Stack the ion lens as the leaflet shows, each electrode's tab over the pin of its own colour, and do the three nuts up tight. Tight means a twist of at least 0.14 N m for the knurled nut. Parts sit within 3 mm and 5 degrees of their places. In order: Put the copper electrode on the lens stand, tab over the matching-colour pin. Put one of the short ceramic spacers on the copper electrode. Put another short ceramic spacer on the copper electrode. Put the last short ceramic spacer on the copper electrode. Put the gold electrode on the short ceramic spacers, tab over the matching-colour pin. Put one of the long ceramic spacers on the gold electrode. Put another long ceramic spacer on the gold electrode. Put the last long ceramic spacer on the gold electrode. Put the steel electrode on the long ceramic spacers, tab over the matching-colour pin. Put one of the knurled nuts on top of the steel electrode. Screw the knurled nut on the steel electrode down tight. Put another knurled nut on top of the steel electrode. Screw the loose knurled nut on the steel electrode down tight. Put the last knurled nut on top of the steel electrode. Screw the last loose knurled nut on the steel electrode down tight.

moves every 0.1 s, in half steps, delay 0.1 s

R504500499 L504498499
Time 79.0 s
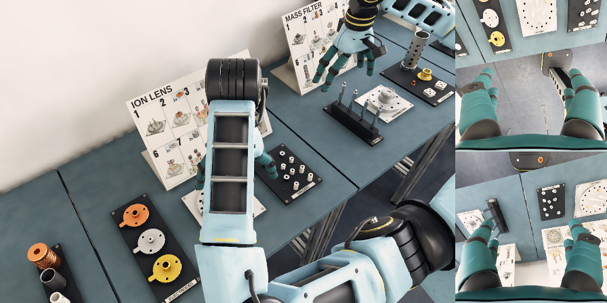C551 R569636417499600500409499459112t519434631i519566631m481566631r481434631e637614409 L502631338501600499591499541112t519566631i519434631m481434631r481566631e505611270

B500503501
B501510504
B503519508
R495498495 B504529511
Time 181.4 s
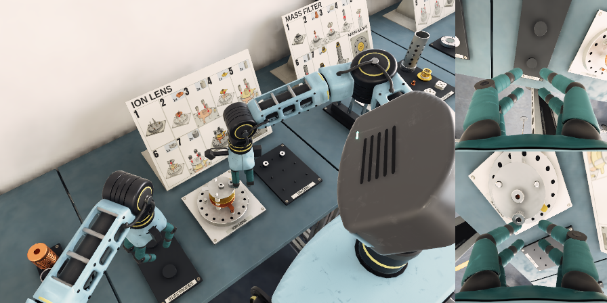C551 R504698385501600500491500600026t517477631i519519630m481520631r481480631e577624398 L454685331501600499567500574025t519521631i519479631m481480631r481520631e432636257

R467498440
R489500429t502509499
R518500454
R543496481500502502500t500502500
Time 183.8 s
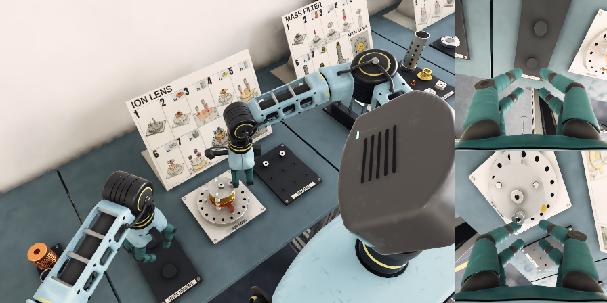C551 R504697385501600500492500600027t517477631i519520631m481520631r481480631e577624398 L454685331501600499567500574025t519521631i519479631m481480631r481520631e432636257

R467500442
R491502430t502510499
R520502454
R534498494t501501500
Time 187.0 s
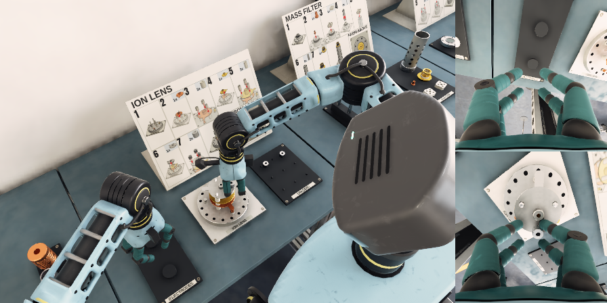C551 R499697377500600501492499600024t519481631i519522631m481520631r481480631e572623396 L452686331501600499567500574025t519521631i519479631m481480631r481520631e432636257

R555498491
R539498532i500491498
R512500575i500488497
R486500567i500494498
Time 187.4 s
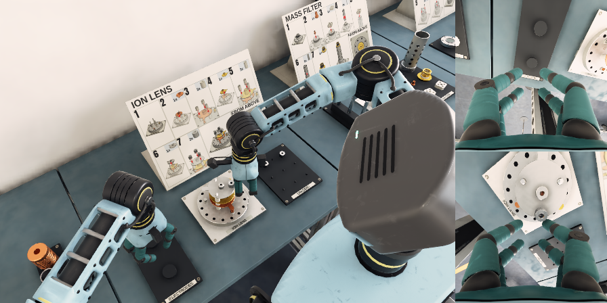C551 R506697379500600501492499600027t519480630i519523632m481520631r481480631e578622398 L454685331501600500567500574025t519521631i519479631m481480631r481520631e432636257

R470502530t499499501i500499500
R461500508
R457498500
R462500464t501504499
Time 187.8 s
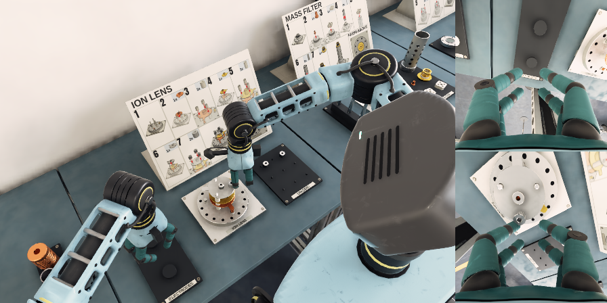C551 R503697385501600500491500600030t517474632i519520631m481520631r481480631e577624398 L454685331501600499567500574025t519521631i519479631m481480631r481520631e432636257

R480502429t502509498
R508502438t502510498
R534498469t501503499
R550496486t500499500
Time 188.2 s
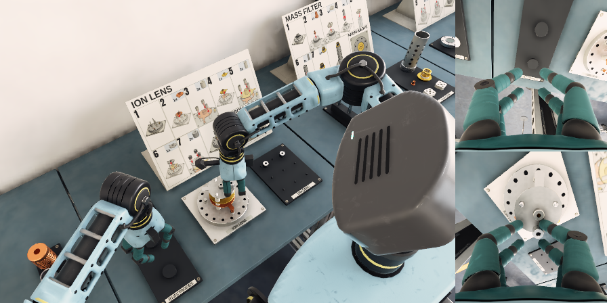C551 R499698377500600501492499600024t519481631i519522631m481520631r481480631e572624397 L452686331501600499567500574025t519521631i519479631m481480631r481520631e432636257

R555498491e535490510
R539498532i500491498e531496509
R514498575i500488497e522502507
R486500567i500494498
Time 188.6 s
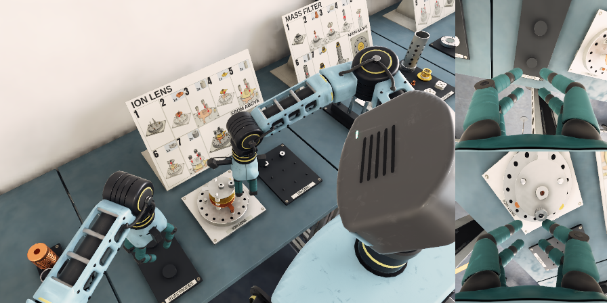C551 R506697379500600501492499600027t518480631i519523631m481520631r481480631e578622398 L454685331501600500567500574025t519521631i519479631m481480631r481520631e432636257

R470502528i500499500
R460500506
R457498500
R462498464
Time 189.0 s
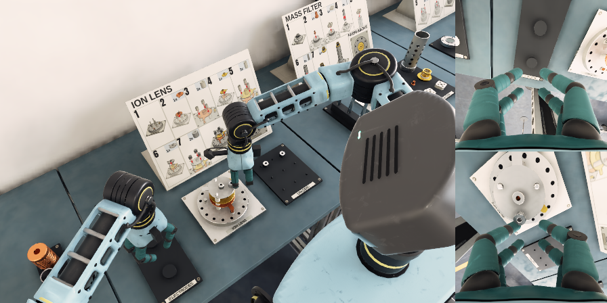C551 R503697385501600500491500600029t517475632i519520631m481520631r481480631e576623398 L454685331501600499567500574025t519521631i519479631m481480631r481520631e432636257

R479500429t502508499i500501500
R508502438t502509498
R531498474t501503499
R530496511t501500500
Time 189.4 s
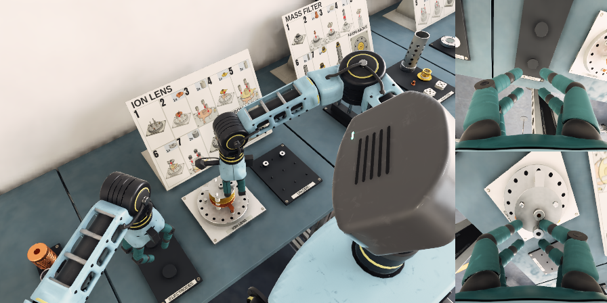C551 R499697377500600501492499600025t519480631i519522631m481520631r481480631e571623396 L452686331501600499567500574025t519521631i519479631m481480631r481520631e432636257

R519498528t500499500
R508500523i500494499
R501500514t499499500
Ri500498500
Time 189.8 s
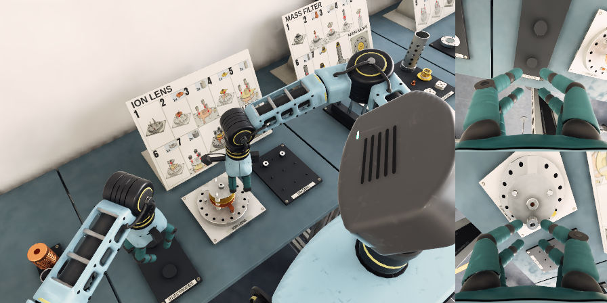C551 R502697380500600501492499600025t519480631i519521631m481520631r481480631e575623398 L454685331501600500567500574025t519521631i519479631m481480631r481520631e432636257

hold
hold
hold
R505500513
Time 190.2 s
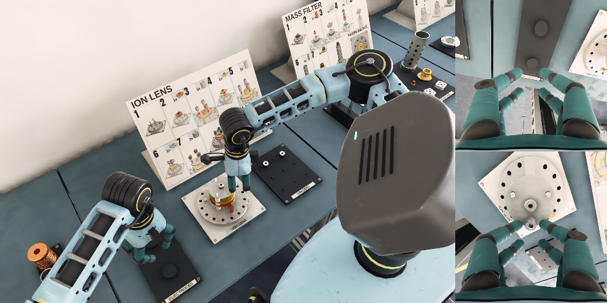C551 R502697381500600501492499600025t518479631i519520631m481520631r481480631e575623398 L453685331501600499567500574025t519521631i519479631m481480631r481520631e432636257

R502502524
R487502532
R475500525t500501500
R478500479t500505500
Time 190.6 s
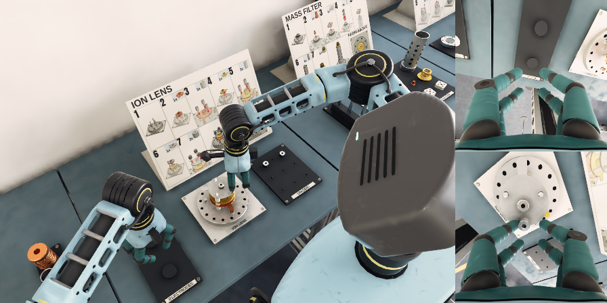C551 R501697384500600501492499600031t518473632i519520631m481520631r481480631e575624398 L453685330501600500567500574025t519521631i519479631m481480631r481520631e432636257

R495500435t501509499
R518500440t501508499
R536498469t500502499
R548498484t500499500e531488509
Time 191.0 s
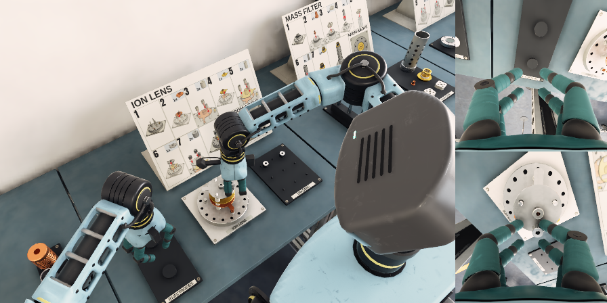C551 R499698377500600501492499600025t519481631i519523632m481520631r481480631e572624397 L453685331501600499567500574025t519521631i519479631m481480631r481520631e432636257

R553500489
R539500532i500491498
R513500577i500488497
R486500567i500494498
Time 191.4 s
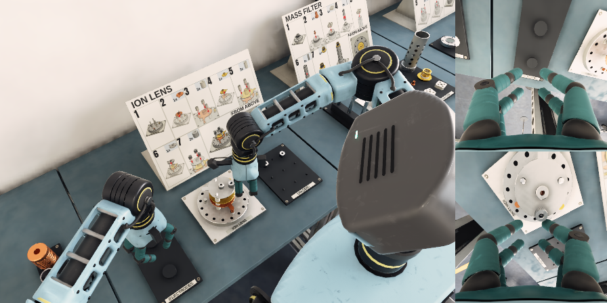C551 R506697379500600501492499600026t519480631i519522631m481520631r481480631e578622398 L454685330501600500567500574025t519521631i519479631m481480631r481520631e432636257

R470502528i500499500
R460500506
R454498499i500502501
R460498464
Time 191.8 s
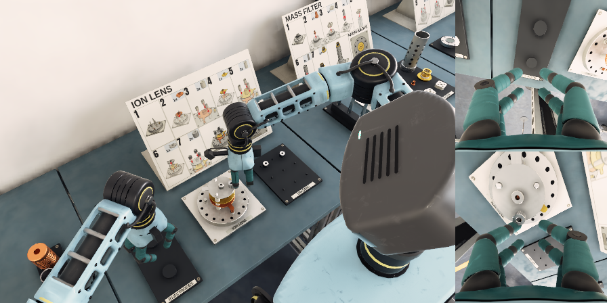C551 R503698385501600500491500600028t517476632i519520631m481520631r481480631e577624398 L454685331501600499567500574025t519521631i519479631m481480631r481520631e432636257

R472500427
R490500434t504507498
R507498461
R538498480t501500500
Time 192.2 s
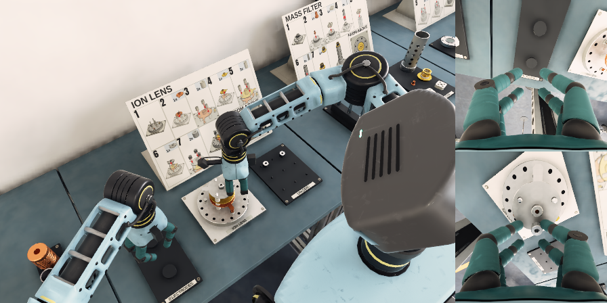C551 R499698378501600501491499600026t518481631i519523631m481520631r481480631e571624396 L453685331501600499567500574025t519521631i519479631m481480631r481520631e432636257

R555498489t500498500i500496499
R545498532t500498501i500492498e533498510
R523498577i500487497e527500508 L508496500
R489498566i500491498e498504500
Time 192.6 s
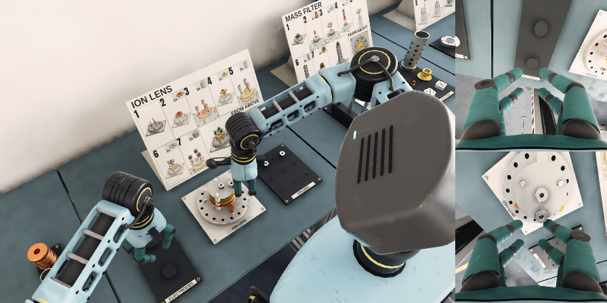C551 R506697379500600501492499600028t519480631i519524631m481520631r481480631e577623398 L454685331501600500567500574025t519521631i519479631m481480631r481520631e432636257

R468500528i500498500
R458500506i500501501
R454498499
R462498464
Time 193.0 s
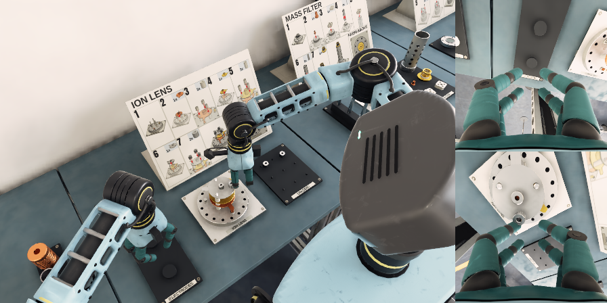C551 R503697385501600500491500600029t516475632i519520631m481520631r481480631e576623398 L454685331501600499567500574025t519521631i519479631m481480631r481520631e432636257

R477500430t502508498
R506502439t502510498
R532500470t501503499
R550498486t500499500
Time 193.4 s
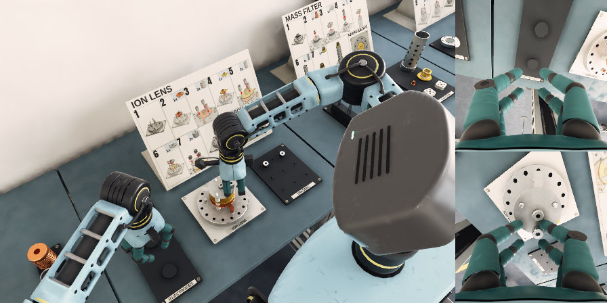C551 R498698378501600501492499600024t519480631i519520631m481520631r481480631e571623396 L452686331501600499567500574025t519521631i519479631m481480631r481520631e432636257

R555498491t499498500
R541500531i500492498
R515498577i500489497
R488500569i500494498
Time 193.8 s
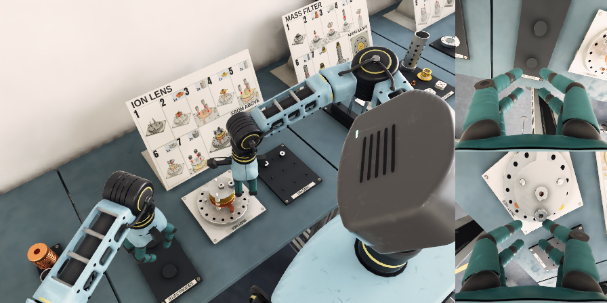C551 R506697377499600501492499600029t518479631i519525632m481520631r481480631e577622398 L454685331501600499567500574025t519521631i519479631m481480631r481520631e432636257

R470500530i500499500
R458500506
R456498498t501501500
R462498462t502503500e459498485
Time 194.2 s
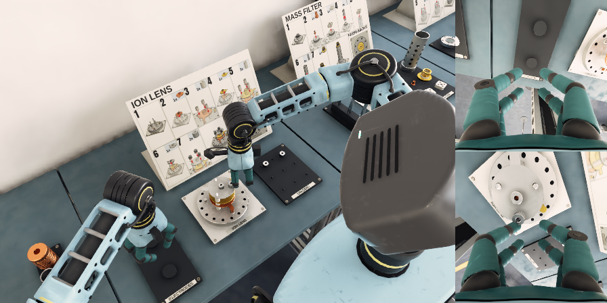C551 R503697385501600500491500600029t516475631i519520631m481520631r481480631e577624398 L454685331501600499567500574025t519521631i519479631m481480631r481520631e432636257

R476500428t503508499e468486485
R504502439t502510498e495486495
R531500474t501503499
R533496510t500499500
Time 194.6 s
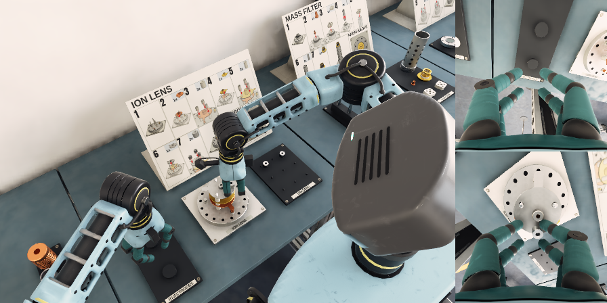C551 R498698378501600501492499600024t519480631i519521631m481520631r481480631e571623396 L452686331501600499567500574025t519521631i519479631m481480631r481520631e432636257

R523498527
R510498522i500495499
hold
Ri500499500
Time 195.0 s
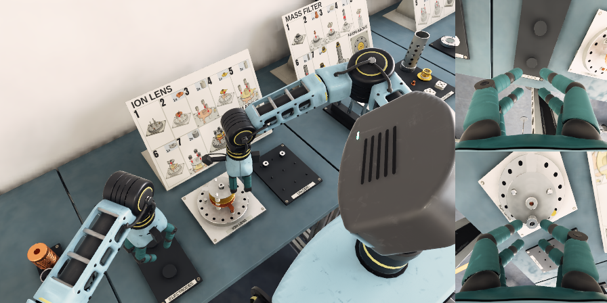C551 R502697380500600501492499600026t519480631i519522631m481520631r481480631e575623397 L454685331501600500567500574025t519521631i519479631m481480631r481520631e432636257

hold
hold
hold
R503500512
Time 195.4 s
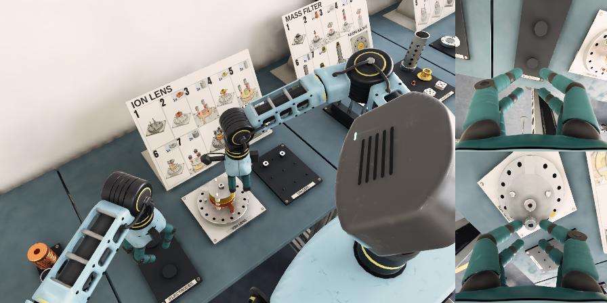C551 R502697381500600501492499600025t519480631i519521631m481520631r481480631e575623397 L453685331501600499567500574025t519521631i519479631m481480631r481520631e432636257

R500500525
R487500532
R475500523
R478500479t500505499
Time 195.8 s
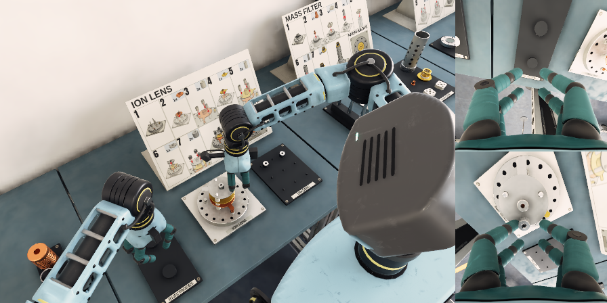C551 R501697384500600501492500600031t518473632i519521631m481520631r481480631e575623398 L453685330501600500567500574025t519521631i519479631m481480631r481520631e432636257

R492502434t500508499
R514500439t500507499
R532498470t500502500
R546498487t500499500
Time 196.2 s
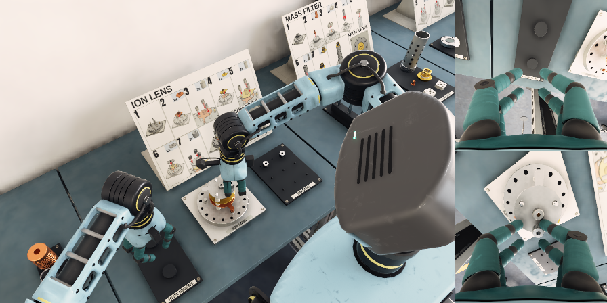C551 R499698377500600501492499600025t518481631i519522632m481520631r481480631e571623396 L453685331501600499567500574025t519521631i519479631m481480631r481520631e432636257

R553500491
R541500531i500491498
R516500574i500487497
R488500567i500492498
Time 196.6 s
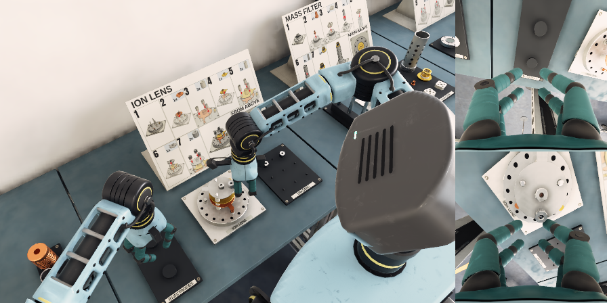C551 R506698379500600501492499600028t519479631i519523632m481520631r481480631e577622398 L454685331501600499567500574025t519521631i519479631m481480631r481520631e432636257

R470502530i500498499e473500492
R459500508i500501500e460498487
R455498501i500502501e457500486
R463498466
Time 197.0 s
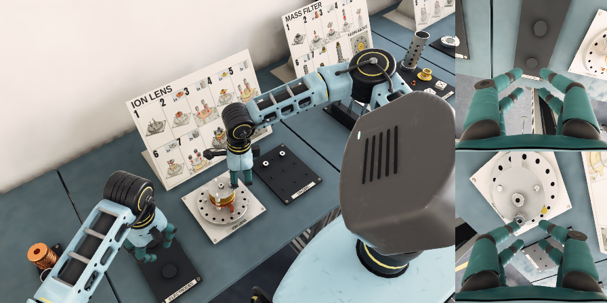C551 R503698385501600500492500600026t517477631i519519630m481520631r481480631e576623398 L454685331501600499567500574025t519521631i519479631m481480631r481520631e432636257

R480500429t502507499
R508502438t501507498
R534500469t500502500
R550500486
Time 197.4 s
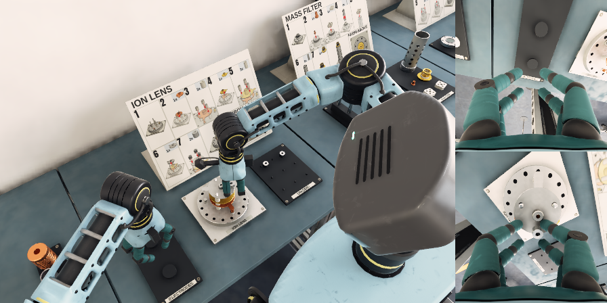C551 R499698377500600501492499600025t519480631i519521631m481520631r481480631e571623396 L453686331501600499567500574025t519521631i519479631m481480631r481520631e432636257

R553498491t500499500
R541500533t500499500
R519500576i500491498
R486500567i500495499
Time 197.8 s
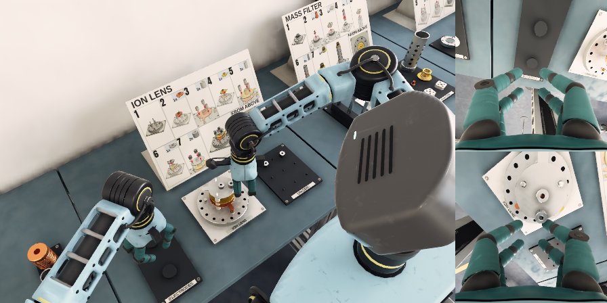C551 R505698379499600501492499600027t519480631i519523632m481520631r481480631e577622398 L454685331501600500567500574025t519521631i519479631m481480631r481520631e432636257

R467502527500492498500i500498499
R469500491502456500500
R477496481502416501500
R485498489500384500500i500501500
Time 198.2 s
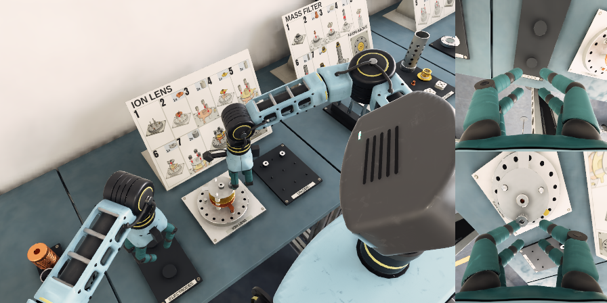C551 R502698384500600501479499598026t518477631i519520631m481520631r481480631e576624398 L454685331501600499567500574025t519521631i519479631m481480631r481520631e432636257

R492498500500376500500t501502500e491506498
R498498507500408500500t500501500
R501498504500448502500
R502498501
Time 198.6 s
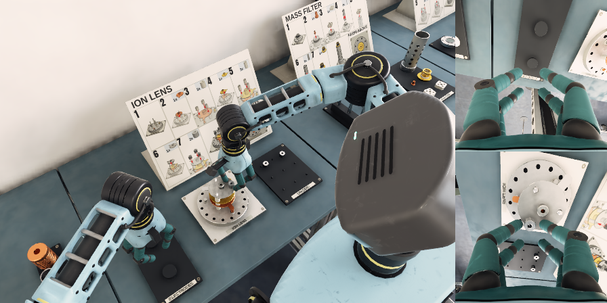C551 R500698384500600501427499569025t519480631i519521631m481520631r481480631e574625397 L453685331501600499567500574025t519521631i519479631m481480631r481520631e432636257

hold
hold
hold
Rt500505500i500496500m500495500r500504500
hold
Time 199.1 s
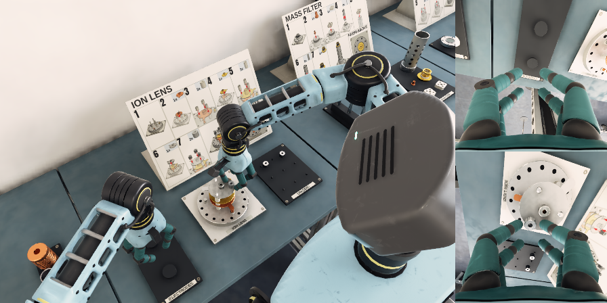C551 R500698384499600501424499565025t518480631i519521631m481520631r481480631e574625398 L453685331501600499567500574025t519521631i519479631m481480631r481520631e432636257

Rt500505500m500495500
Rt500505500i500496500m500495500r500504500
R502498500t500500499i500496500m500495500r500504500
Rt500499499i500496500m500495500r500504500
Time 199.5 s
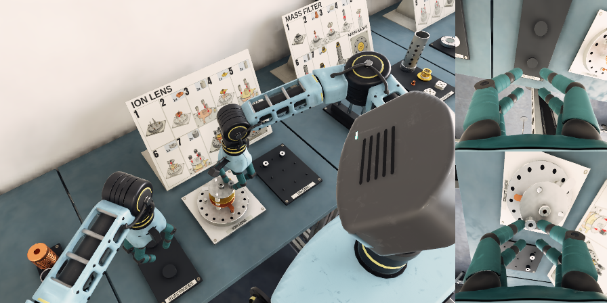C551 R500697384499600501424499565016t518484631i519517631m481515631r481484631e574625398 L453685331501600499567500574025t519521631i519479631m481480631r481520631e432636257

Ri500496500m500495500r500504500
Ri500501500m500495500r500504500
Rt500499500m500495500r500504500
Rm500495500r500504500
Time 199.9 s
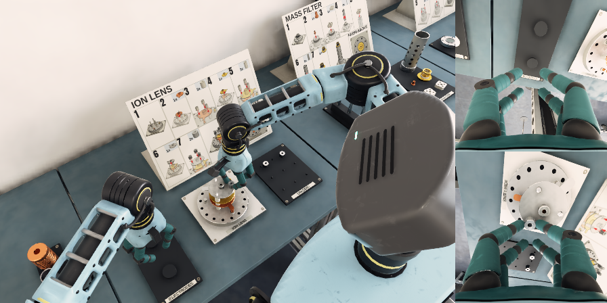C551 R500697384499600501424499565015t518483631i519514631m481509631r481488631e574625398 L453685331501600499567500574025t519521631i519479631m481480631r481520631e432636257

Rr500504500
Rr500504500
Rr500504500
Rt500505499i500492498m500491496r500507497
Rt500515494i500477489m500477486r500522487
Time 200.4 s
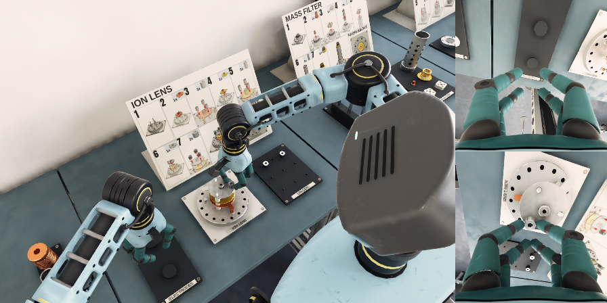C551 R500697384499600501424499565017t518482631i519516631m481506632r481492631e574625397 L453685331501600499567500574025t519521631i519479631m481480631r481520631e432636257

Rt500504501i500496501m500498500r500503500
Rt500506498i500490496m500488494r500512494
Rt500515493i500476487m500474483r500526484
Rt500525486i500464474m500463470r500537471
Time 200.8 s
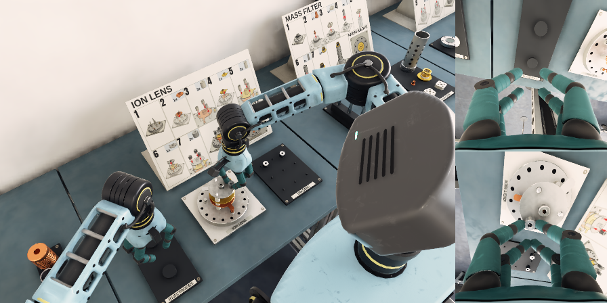C551 R500697384499600501424499565013t518484631i519513631m481505632r481493631e574625397 L453685331501600499567500574025t519521631i519479631m481480631r481520631e432636257

Rt500523487i500464475
Rt500524487m500463471r500536472
hold
R503498497500506500500
R505498497500516500500
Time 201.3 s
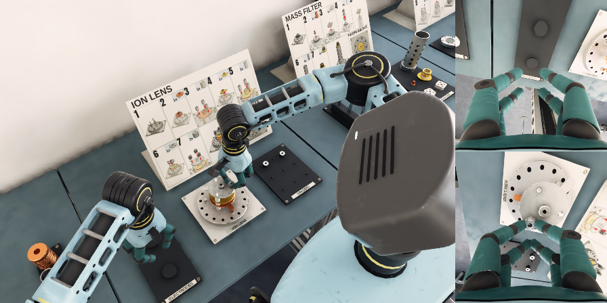C551 R500697384499600501424499565010t518486630i519512630m481504631r481494631e574625398 L453685331501600499567500574025t519521631i519479631m481480631r481520631e432636257

R505498495500526500500
R507498494500532500500
R507498494500534500500
R507498494500534500500
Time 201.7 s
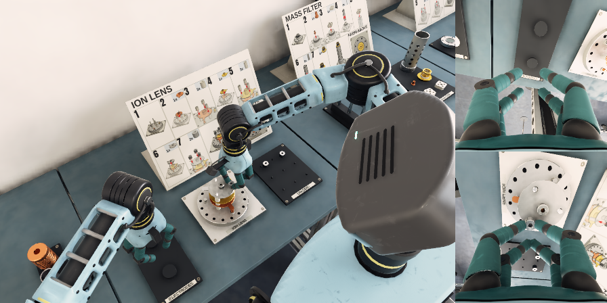C551 R501697383500600501434499575010t518486630i519512630m481504631r481494631e574624398 L453685331501600499567500574025t519521631i519479631m481480631r481520631e432636257

R505498495500528500500
R503498497500518500500
R503498497
hold
